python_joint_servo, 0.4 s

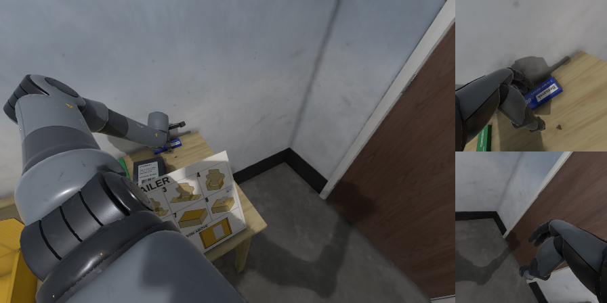R joints 29 25 20 115 -144 107 173, 545 -244 352, 8 2 -100, 97 25 9, 57, tips 17 10 123, 27 83 124, 6 84 125, -16 83 121. L joints 15 98 -68 87 43 -34 113, 392 719 56, 0 0 -100, -31 -95 0, 76, tips 16 -1 124, 28 -93 124, 6 -92 125, -17 -92 121. Torso joints 698. Base. Head 43 46. Camera 109 55 674, 51 48 -72, 68 -73 0
right.servo_j([0.505, 0.444, 0.350, 2.012, -2.517, 1.875, 3.018])
right.gripper.move(0.057)
right.move_thumb(0.017, 0.010, 0.123)
right.move_index(0.027, 0.083, 0.124)
right.move_middle(0.006, 0.084, 0.125)
right.move_ring(-0.016, 0.083, 0.121)
left.servo_j([0.260, 1.717, -1.192, 1.525, 0.754, -0.601, 1.968])
left.gripper.move(0.076)
left.move_thumb(0.016, -0.001, 0.124)
left.move_index(0.028, -0.093, 0.124)
left.move_middle(0.006, -0.092, 0.125)
left.move_ring(-0.017, -0.092, 0.121)
torso.move(0.698)
base.move(0.000, 0.000, 0.000)
head.move(0.750, 0.798)

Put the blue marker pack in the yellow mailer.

right.servo_j([0.507, 0.442, 0.343, 2.012, -2.521, 1.874, 3.021])
right.move_thumb(0.017, 0.011, 0.123)
right.move_ring(-0.016, 0.084, 0.121)
left.servo_j([0.291, 1.589, -1.242, 1.352, 0.625, -0.578, 2.036])
left.gripper.move(0.075)
left.move_index(0.028, -0.092, 0.124)
head.move(0.749, 0.798)
